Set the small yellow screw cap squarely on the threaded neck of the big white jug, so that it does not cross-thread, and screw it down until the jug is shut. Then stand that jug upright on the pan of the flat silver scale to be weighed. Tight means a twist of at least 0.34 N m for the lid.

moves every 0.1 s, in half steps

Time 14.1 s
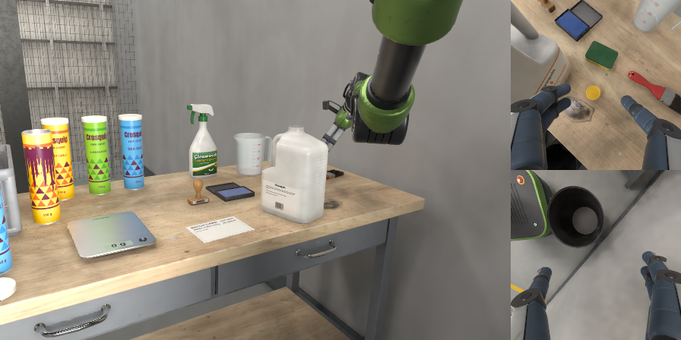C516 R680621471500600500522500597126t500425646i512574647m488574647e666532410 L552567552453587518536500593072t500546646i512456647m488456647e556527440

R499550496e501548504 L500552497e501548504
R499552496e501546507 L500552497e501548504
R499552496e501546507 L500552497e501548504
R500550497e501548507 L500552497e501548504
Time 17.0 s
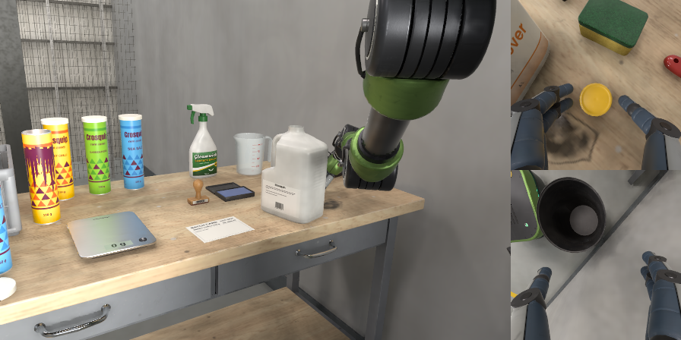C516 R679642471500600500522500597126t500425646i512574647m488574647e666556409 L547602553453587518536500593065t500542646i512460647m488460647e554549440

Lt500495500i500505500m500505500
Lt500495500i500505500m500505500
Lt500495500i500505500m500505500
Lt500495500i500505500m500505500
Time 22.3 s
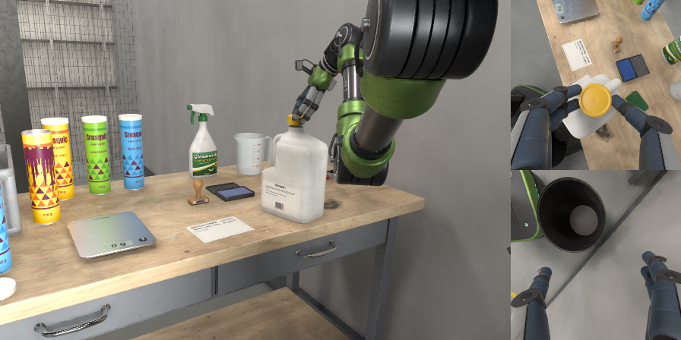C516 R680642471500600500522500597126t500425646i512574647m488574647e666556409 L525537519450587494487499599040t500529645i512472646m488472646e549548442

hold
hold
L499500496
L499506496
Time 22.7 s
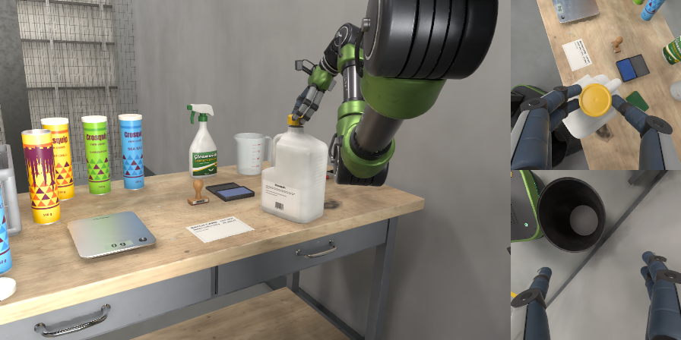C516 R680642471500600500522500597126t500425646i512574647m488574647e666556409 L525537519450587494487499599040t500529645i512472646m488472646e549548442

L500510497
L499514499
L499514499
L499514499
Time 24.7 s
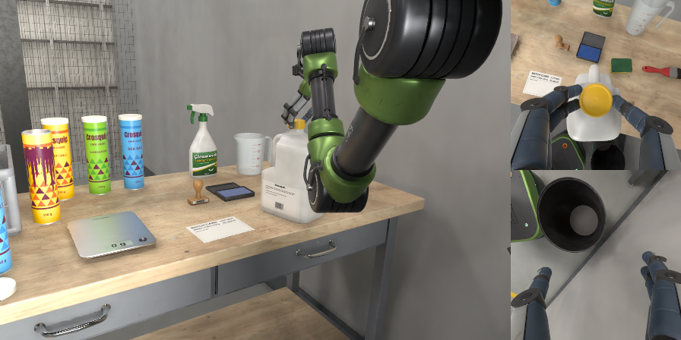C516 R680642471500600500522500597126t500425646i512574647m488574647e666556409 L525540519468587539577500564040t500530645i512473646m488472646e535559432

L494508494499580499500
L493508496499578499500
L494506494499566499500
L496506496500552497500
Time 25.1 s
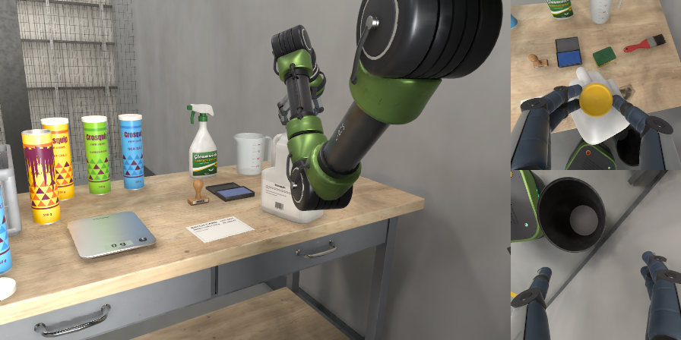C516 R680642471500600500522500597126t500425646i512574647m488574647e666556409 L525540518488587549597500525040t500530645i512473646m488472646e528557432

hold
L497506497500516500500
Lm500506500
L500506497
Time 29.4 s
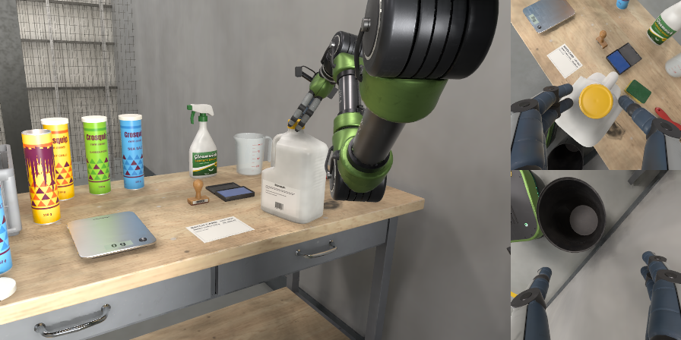C516 R679642471500600500522500597126t500425646i512574647m488574647e666556409 L525541519448585503508501600065t500542645i512459646m488460646e548553438

L503496503501436504500
L500496500501464504500
hold
hold
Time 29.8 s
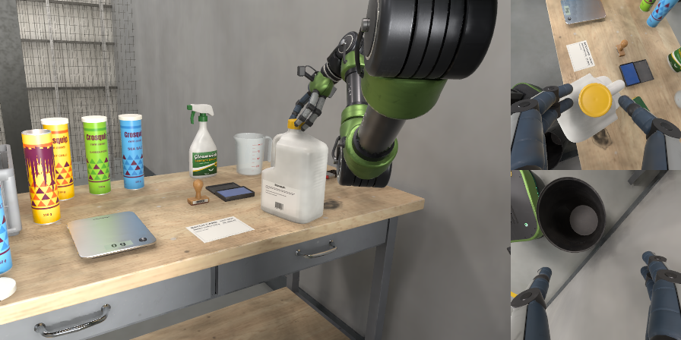C516 R680642471500600500522500597126t500425646i512574647m488574647e666556409 L525541519447584489479500598065t500542645i512459646m488460646e551548442

L500498497500500500500
hold
Lt500497500i500503500m500503500
L500500497t500495500i500505500m500505500
Lt500495500i500505500
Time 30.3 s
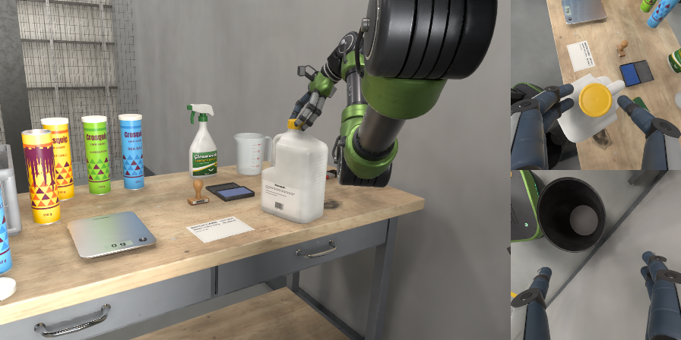C516 R680642471500600500522500597126t500425646i512574647m488574647e666556409 L525541519447584488479500598063t500540645i512460646m488461646e551548442

Lt500495500i500505500m500505500
Lt500495500i500505500m500505500
Lt500495500i500505500m500505500
Lt500495500i500505500m500505500
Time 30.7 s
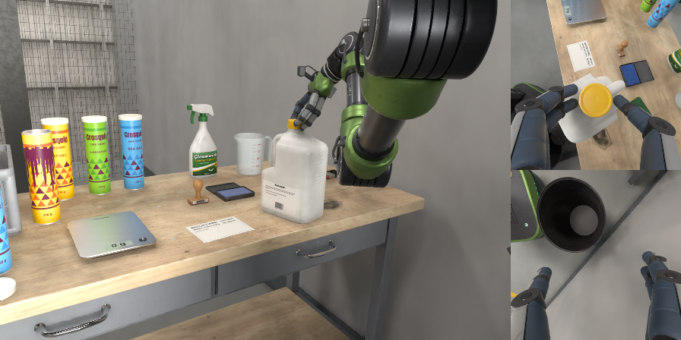C516 R680642471500600500522500597126t500425646i512574647m488574647e666556409 L525541519447584488479500598049t500533645i512467646m488467646e551548442

Lt500495500i500505500m500505500
Lt500495500i500505500m500505500
Lt500501500i500505500m500500501
Lt500497500i500502500m500502500
Lt500484495i500511497m500512497
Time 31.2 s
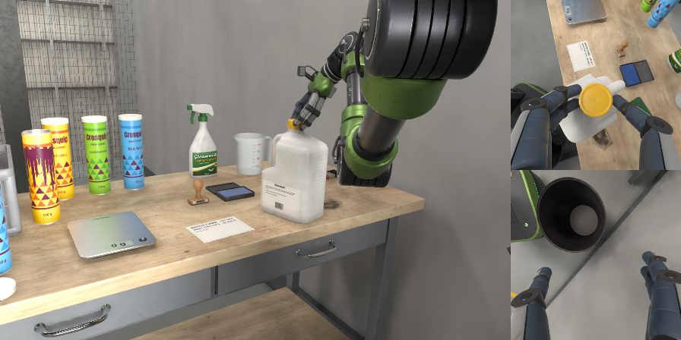C516 R680642471500600500522500597126t500425646i512574647m488574647e666556409 L525541519447584488479500598043t500531646i512472647m488471647e551548442

Lt500472489i500519494m500521493
L500498497t500468486i500524492m500525492
hold
L501500496500510500500t500470488i500525492m500526492
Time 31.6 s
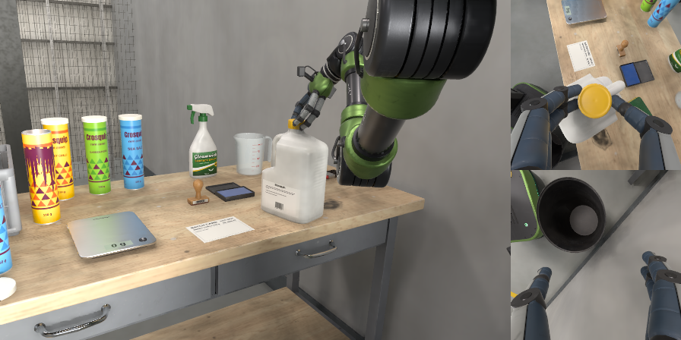C516 R679642471500600500522500597126t500425646i512574647m488574647e666556409 L525541519447584488479501598039t500528644i512472646m488471646e551548442

L501504493500524500500
L501506493500546500500
L500504492500564500500
L499504490500578500500
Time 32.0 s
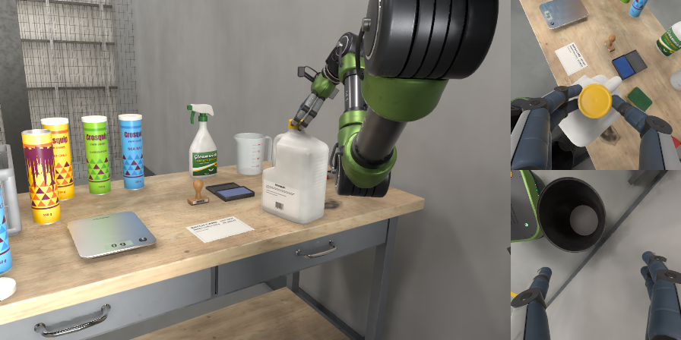C516 R680642471500600500522500597126t500425646i512574647m488574647e666556409 L526541519446584503506501600039t500528644i512473646m488471646e549552438

L497504492501584499500
L497504492501588499500
L497504492501588499500
L494504492500588500500
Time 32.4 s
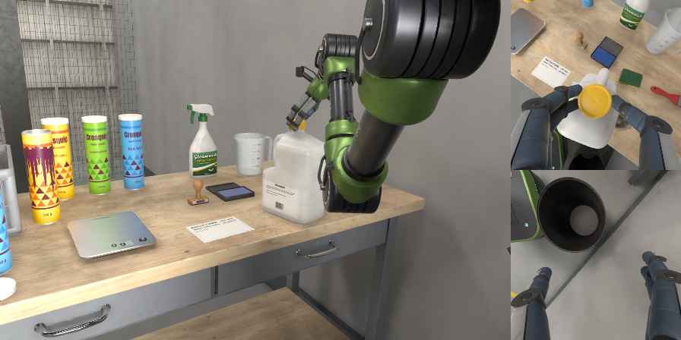C516 R680642471500600500522500597126t500425646i512574647m488574647e666556409 L526541519454584529553500585039t500528644i512473646m488471646e543559432

L494504492500586500500
L493504493500586500500
L493506493501588499500
L493506496501588499500
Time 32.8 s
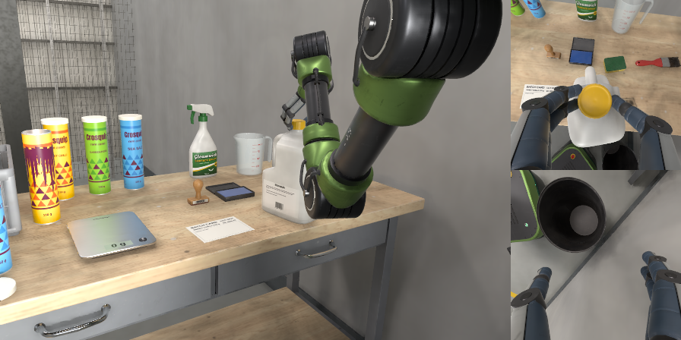C516 R680642471500600500522500597126t500425646i512574647m488574647e666556409 L525541518473584548588500548039t500528644i512473646m488471646e534561429

L493506496499586499500
L492506497499574499500
L493504499499560499500
L496504499501538499500
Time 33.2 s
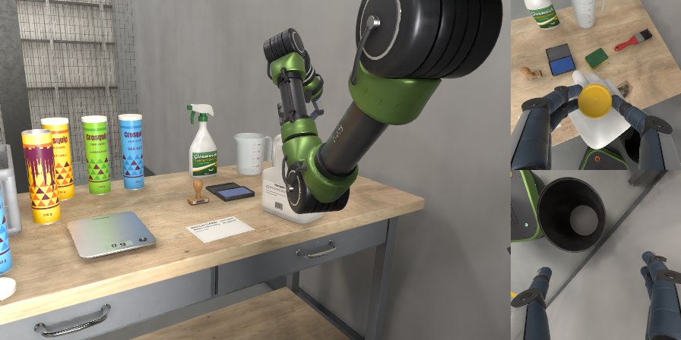C516 R680642471500600500522500597126t500425646i512574647m488574647e666556409 L525541518493584554599500512039t500528644i512473646m488471646e526559430

L496504499
hold
L497504500499502499500
hold
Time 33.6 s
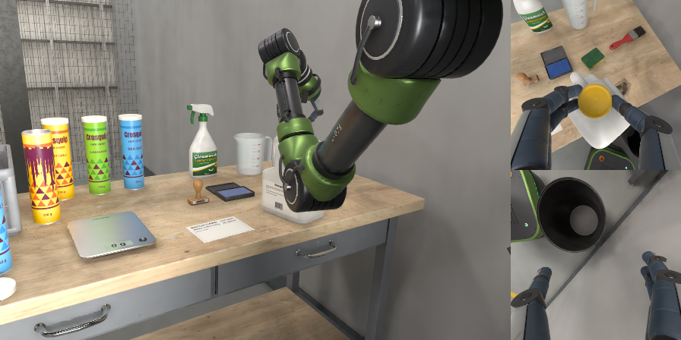C516 R680642471500600500522500597126t500425646i512574647m488574647e666556409 L525541518498584555600500504039t500528644i512473646m488471646e525558431

hold
hold
L499500499
hold
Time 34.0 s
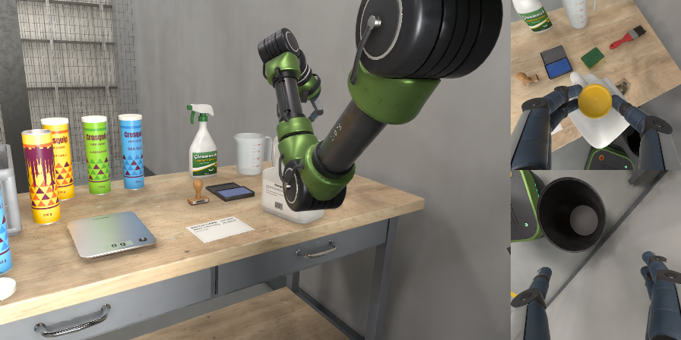C516 R680642471500600500522500597126t500425646i512574647m488574647e666556409 L525541518498584554600500504039t500528644i512473646m488471646e525558431

hold
hold
L500498497
hold
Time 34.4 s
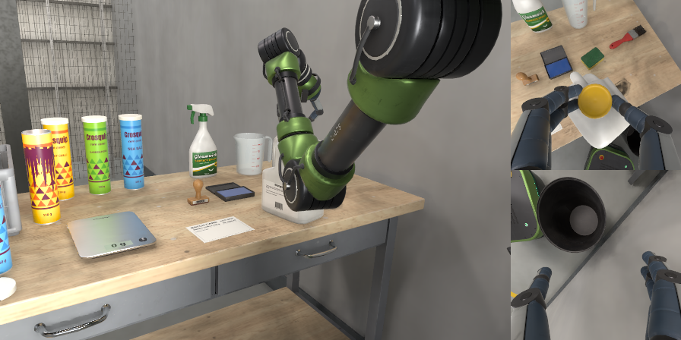C516 R680642471500600500522500597126t500425646i512574647m488574647e666556409 L525541518498584554600500504039t500528644i512473646m488471646e525558431

hold
hold
L500498497500500500500
hold
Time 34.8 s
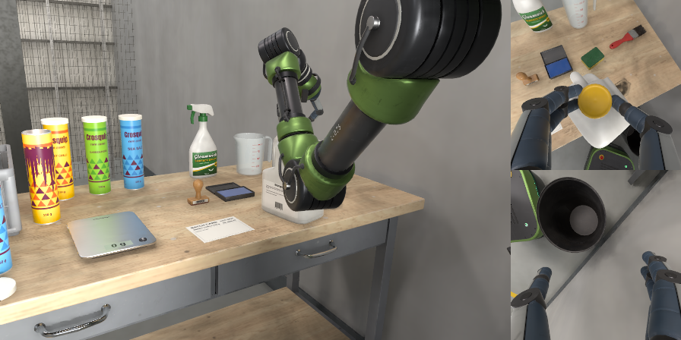C516 R679642471500600500522500597126t500425646i512574647m488574647e666556409 L525541518498584554600500504039t500528644i512473646m488471646e525557431

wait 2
Lt500473490i500522492m500524492
Lt500488497i500510498m500511498
Lt500501500i500499500m500500501
Lt500501500i500498500m500498500
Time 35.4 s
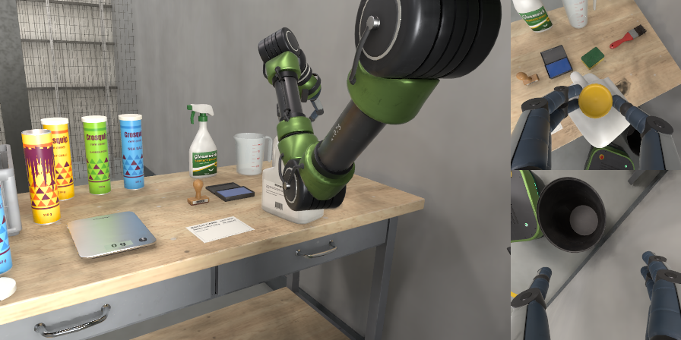C516 R679642471500600500522500597126t500425646i512574647m488574647e666556409 L525541518498584554600500504042t500530645i512472647m488471647e525557431

Lt500502500i500497500m500497500
Lt500502500i500497500m500496500
Lt500509500i500490500m500491500
Lt500512500i500489500m500491500
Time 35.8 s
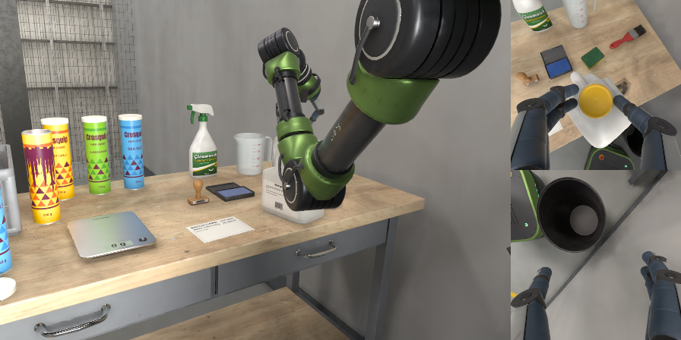C516 R679642471500600500522500597126t500425646i512574647m488574647e666556409 L525541518498584554600500504055t500536645i512465647m488464647e525557431

Lt500508501m500493500
hold
hold
L501500499500488500500
L501504499500470500500
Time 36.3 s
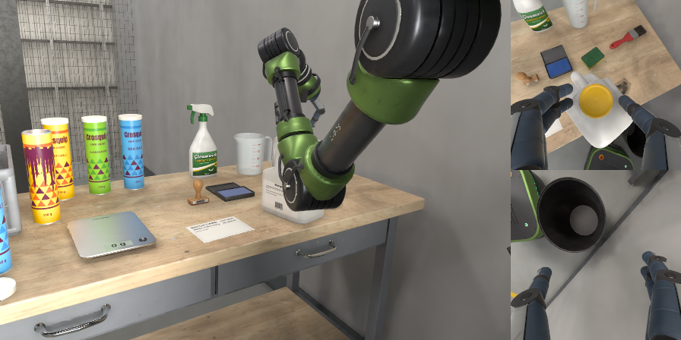C516 R679642471500600500522500597126t500425646i512574647m488574647e666556409 L525541518498584554600500505066t500542646i512459647m488459647e525558431

L503502497500440500500
L507498496501410501500
L510494496501390501500
L510492499501382501500
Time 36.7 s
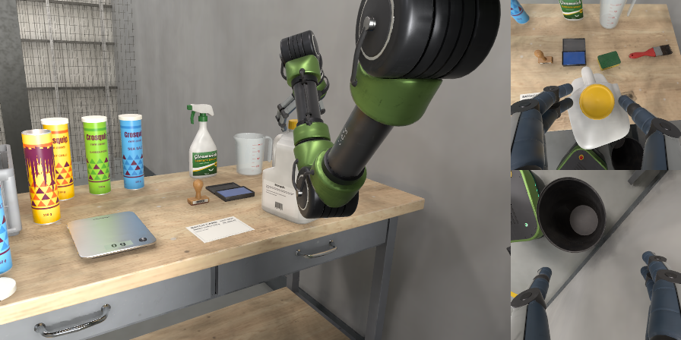C516 R679642471500600500522500597126t500425646i512574647m488574647e666556409 L525542518479585549592500540066t500542646i512459647m488459647e533561429

L508494500501380501500
L506496503501378501500
L506496503500378503500
L506494506500378503500
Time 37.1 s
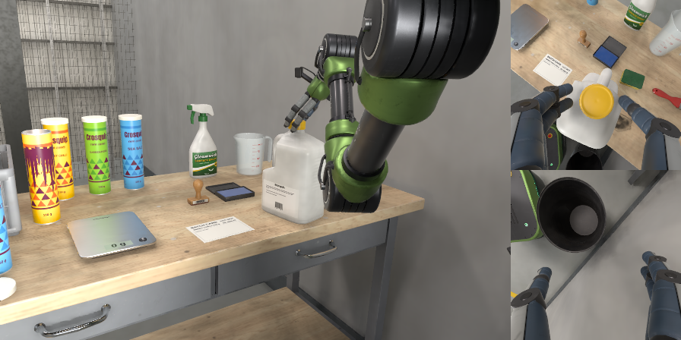C516 R680642471500600500522500597126t500425646i512574647m488574647e666556409 L525542518453585523544500590066t500542646i512459647m488459647e545558433

L506494506501394504500
L504496504501416504500
L501496501503446503500
L500496497501472501500
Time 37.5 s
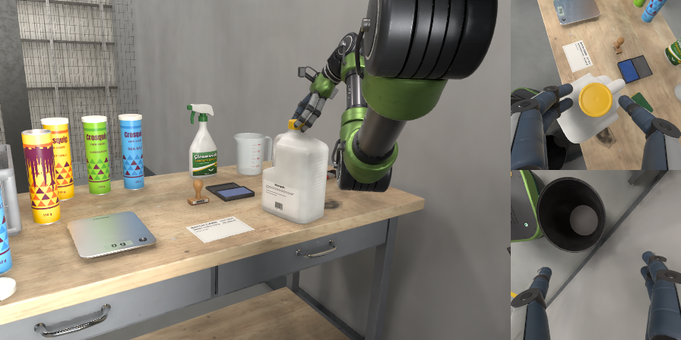C516 R680642471500600500522500597126t500425646i512574647m488574647e666556409 L526541519447584491484500599066t500542646i512459647m488459647e551550441

hold
hold
hold
hold
hold
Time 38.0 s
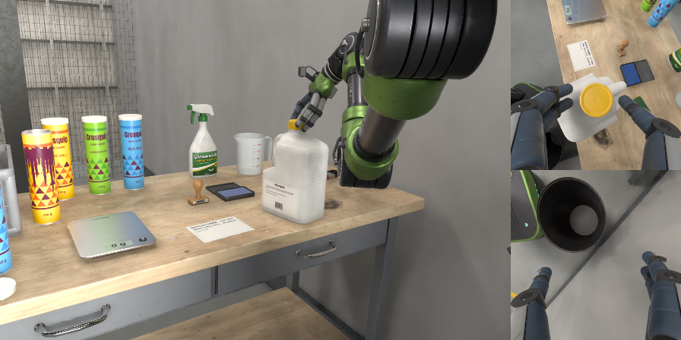C516 R680642471500600500522500597126t500425646i512574647m488574647e666556409 L526541519447584489479500598066t500542646i512459647m488459647e551549441

Lt500498500i500502500m500502500
Lt500495500i500505500m500505500
hold
Lt500495500i500505500m500505500
Lt500495500i500505500m500505500
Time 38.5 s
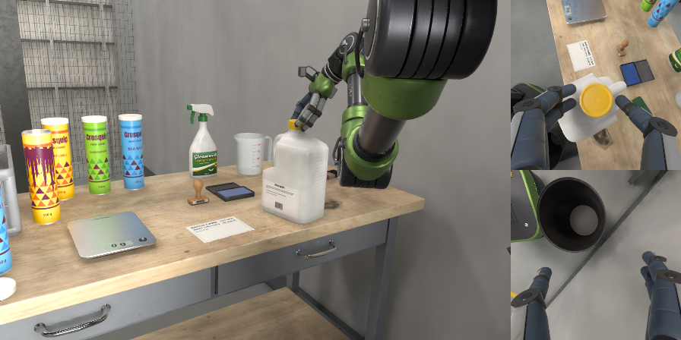C516 R680642471500600500522500597126t500425646i512574647m488574647e666556409 L526541519447584489479500598056t500537646i512464647m488464647e551549441

Lt500495500i500505500m500505500
Lt500495500i500505500m500505500
Lt500495500i500505500m500505500
Lt500499500i500505500m500505500
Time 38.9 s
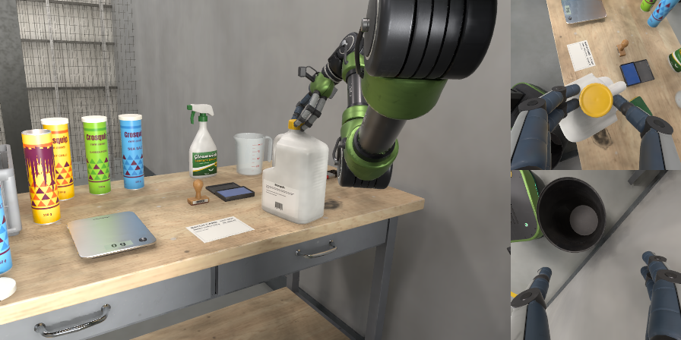C516 R680642471500600500522500597126t500425646i512574647m488574647e666556409 L526541519447584489479500598044t500532646i512470647m488470647e551549441

Li500505500m500505500
L500498497i500505500m500501500
L500508497t500496499i500502499m500502499
L499518499t500483495i500510497m500511497
L500524497500510500500t500472490i500519494m500521494
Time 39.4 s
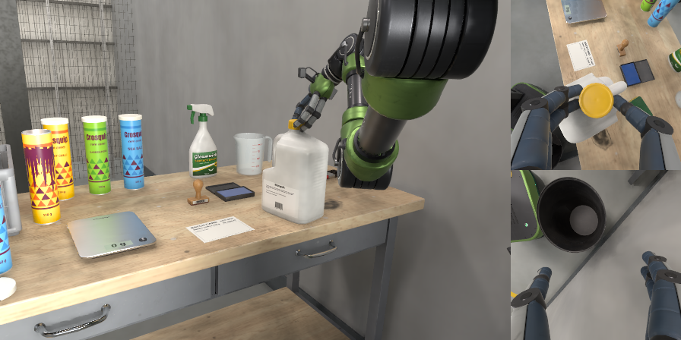C516 R680642471500600500522500597126t500425646i512574647m488574647e666556409 L526542519447584489479500598040t500530645i512473646m488472646e551549441

L500522497500522500500t500467487i500524492m500525492
L500520494499542499500
L500520494499558499500
L499520493499570499500t500469488
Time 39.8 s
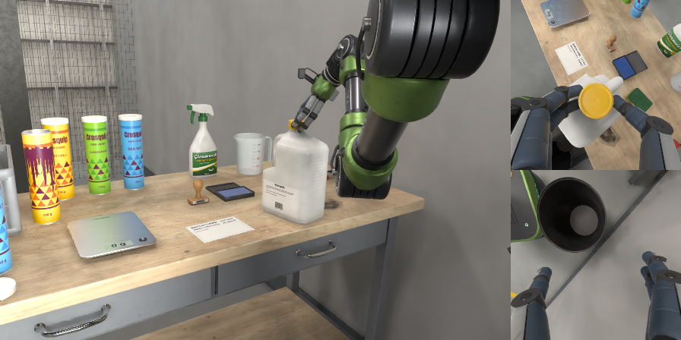C516 R680642471500600500522500597126t500425646i512574647m488574647e666555409 L526542519446584500499499600039t500529644i512474646m488473646e550553437

L499520493499576499500
L497520492499580499500
L497520492499580499500
L496520493499580499500
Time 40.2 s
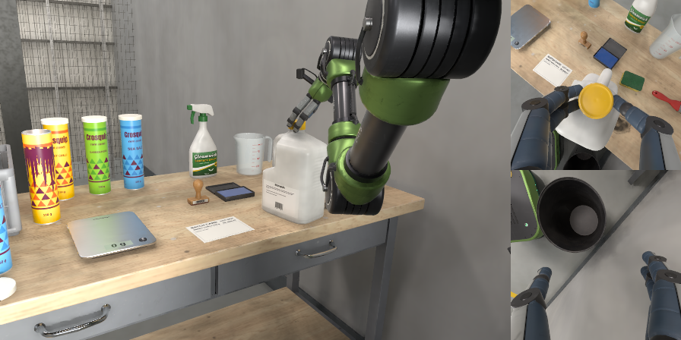C516 R680642471500600500522500597126t500425646i512574647m488574647e666555409 L526542518452584526547499588039t500529644i512474646m488473646e544560431

L496520493497578500500
L497518494497570500500
L497518494499558499500
L496518496497548497500
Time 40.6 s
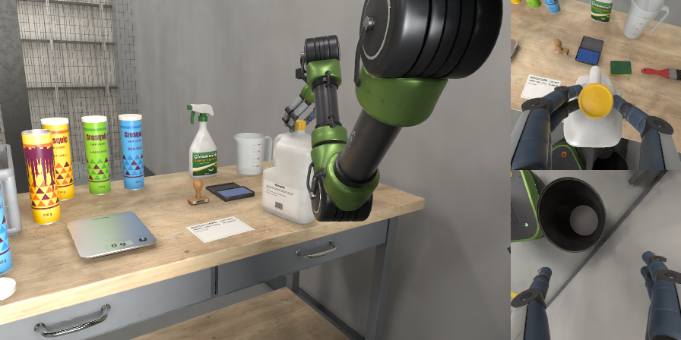C516 R680642471500600500522500597126t500425646i512574647m488574647e666555409 L525542518465583543577500564039t500529644i512474646m488473646e538562428

L496518496497544497500
L496518496496544499500
L497518497497544500500
L496518499497536500500
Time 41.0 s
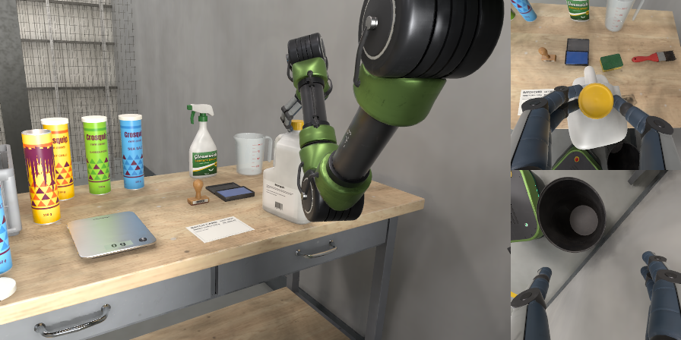C516 R680642471500600500522500597126t500425646i512574647m488574647e666555409 L526542518476583550590500544039t500529644i512474646m488473646e533562428

L496518499499528499500
L496518499497522497500
L499500501500496500500
hold
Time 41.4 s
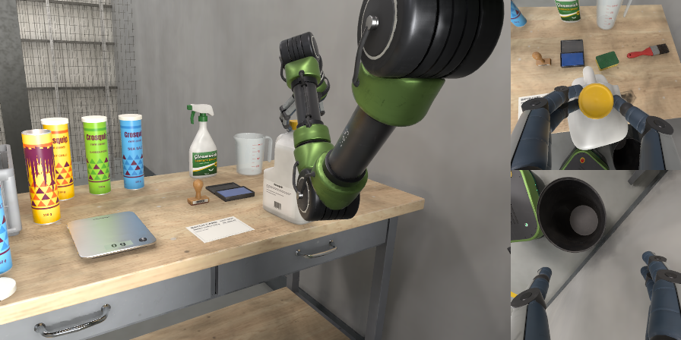C516 R680642471500600500522500597126t500425646i512574647m488574647e666555409 L525542518480583551593500537039t500529644i512474646m488473646e531561428

hold
L500502500
hold
hold
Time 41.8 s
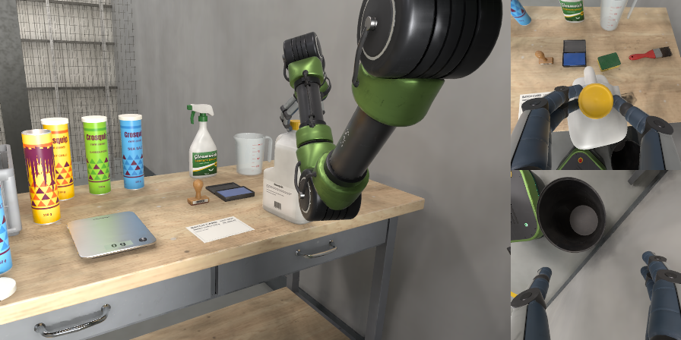C516 R680642471500600500522500597126t500425646i512574647m488574647e666556409 L525542518477583550591500541039t500529644i512474646m488472646e532562428

L499498499
L499492499
L499478499
L496462499500498500500
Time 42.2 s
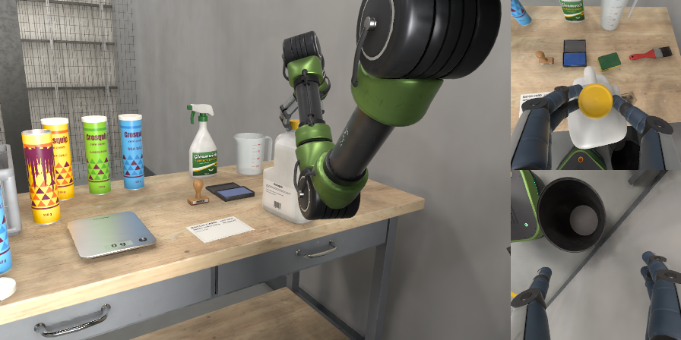C516 R679642471500600500522500597126t500425646i512574647m488574647e666556409 L525541519477584550591500541039t500528644i512473646m488472646e532561429

L480450492503492500500
L460446480503486500500
L439442468501478501500
L425442462500474500500
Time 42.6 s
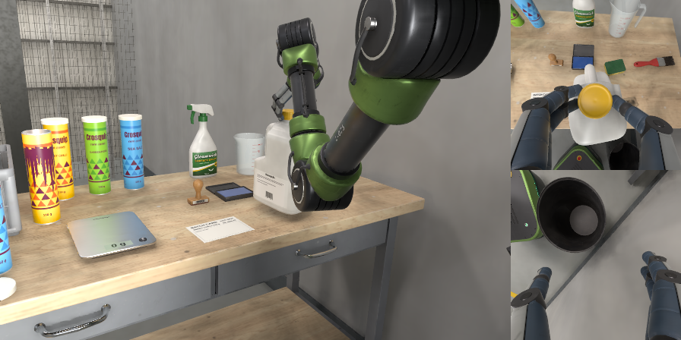C516 R679642471500600500522500597126t500425646i512574647m488574647e666556409 L519535517474583549588500547039t500528644i512473646m488472647e529558432

L402448456500466500500
L381460452500458500500t500471488m500526490
L361474444501452501500
L347484438500448503500
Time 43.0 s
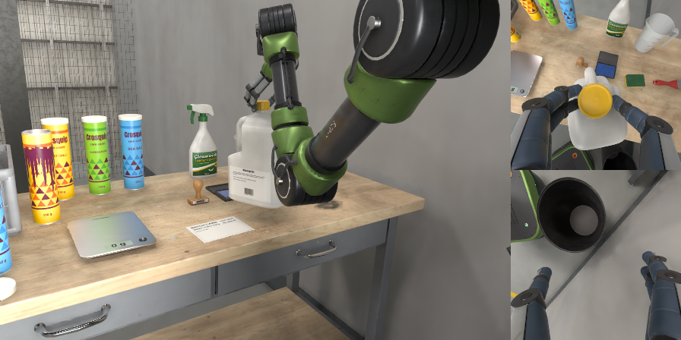C516 R679642471500600500522500597126t500425646i512574647m488574647e666556409 L497528508463583541573500568039t500528644i512473647m488472646e521555432

L341492435499446501500
L341494435499444501500
L346494437501444501500
L350494441501444501500
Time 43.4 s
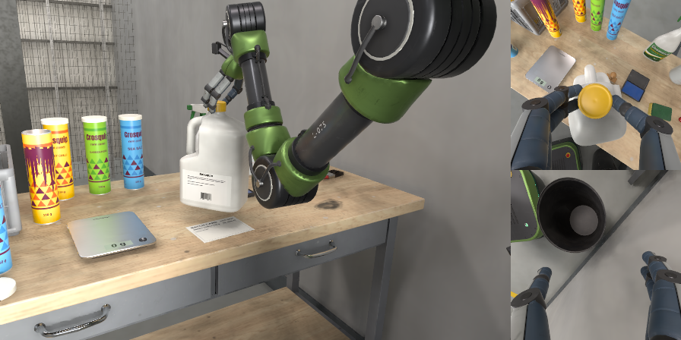C516 R679642471500600500522500597126t500425646i512574647m488574647e666556409 L469528498452584526548500588039t500528644i512473646m488472646e511555428

L348492443500444503500
L344492444500444503500
L344492444500444503500
L347494441501446501500
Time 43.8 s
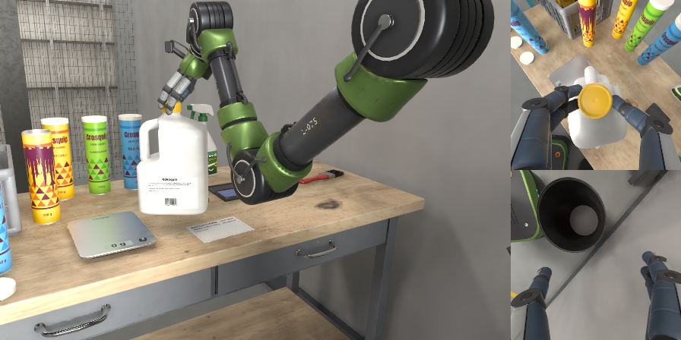C516 R679642471500600500522500597126t500425646i512574647m488574647e666556409 L442528488446584509517500599039t500528644i512473646m488472646e501552425

L357494445501448501500
L368496448500452503500
L388498457500458503500
L405502462500464503500
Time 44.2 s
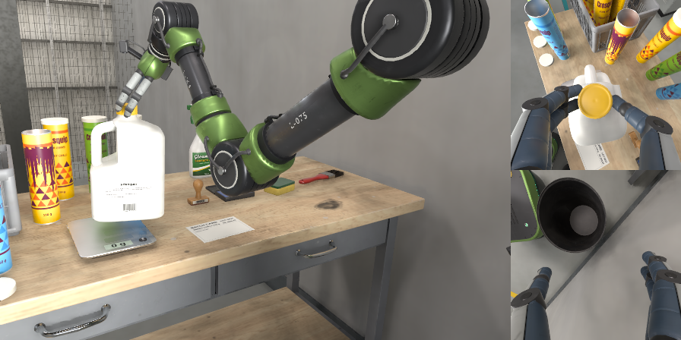C516 R679642471500600500522500597126t500425646i512574647m488574647e666556409 L419529480446584493489501599039t500528644i512473646m488472646e492547423

L426502469501470501500
L443502478501476501500
L462500485501484501500
L477502492500490503500
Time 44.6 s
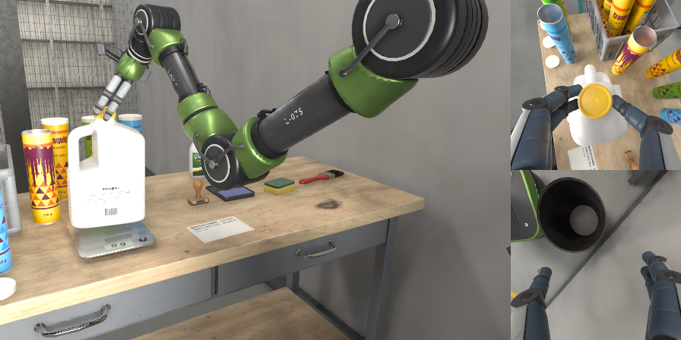C516 R679642471500600500522500597126t500425646i512574647m488574647e666556409 L409531476447584486476500597039t500528644i512473646m488472646e488544423

L491500492
hold
hold
hold
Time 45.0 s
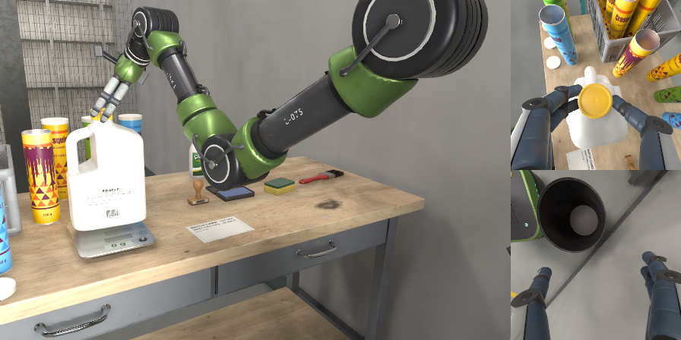C516 R679642471500600500522500597126t500425646i512574647m488574647e666556409 L408532476446583485474501597039t500528644i512473646m488472646e488544422

Lt500471489i500525491m500526491
hold
L506492497
hold
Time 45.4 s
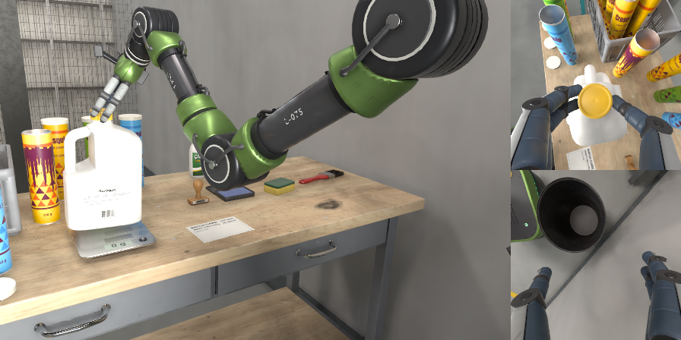C516 R679642471500600500522500597126t500425646i512574647m488574647e666556409 L408532476446583485475501597039t500528644i512473646m488472646e488544422

hold
L506490497
hold
hold
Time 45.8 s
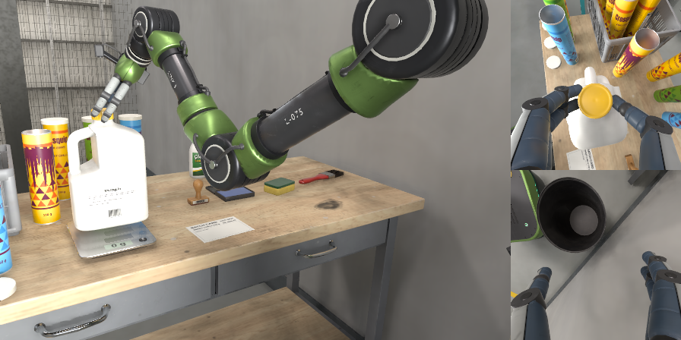C516 R679642471500600500522500597126t500425646i512574647m488574647e666556409 L409532476446583485475501597039t500528644i512473646m488472646e488544422

hold
hold
hold
hold
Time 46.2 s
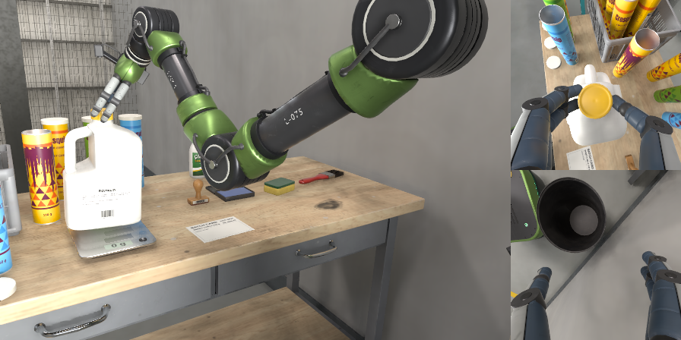C516 R679642471500600500522500597126t500425646i512574647m488574647e666556409 L409532476446583485475501597039t500528644i512473646m488472646e488544422

L504500496
L506508494
L504520493
L501524493
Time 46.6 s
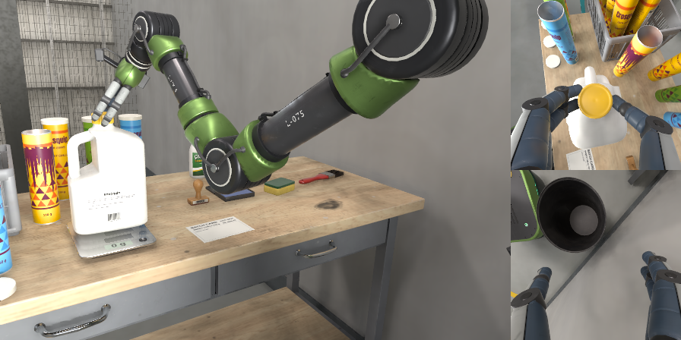C516 R679642471500600500522500597126t500425646i512574647m488574647e666556409 L409535476447583485475501597039t500528644i512473646m488472646e489545422

L499522493
L494514494
L494508494
L496510496
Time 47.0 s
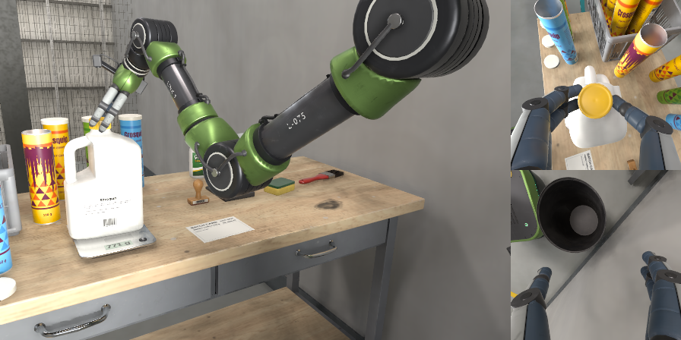C516 R679642471500600500522500597126t500425646i512574647m488574647e666556409 L407537475446583485474500597039t500528644i512473646m488472646e489547420

hold
L501508499
hold
hold
